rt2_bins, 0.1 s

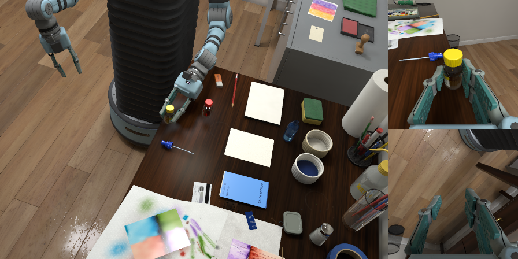R 503 -126 798, 0 26 -96, -65 73 20, 44. L 556 267 790, 90 -21 -39, -23 -97 0, 31. Camera 1280 483 1712, -60 -11 -79, -31 95 11

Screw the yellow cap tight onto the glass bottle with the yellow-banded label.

0 128 128 128 127 121 156 162 128 128 127 128 128 128 208
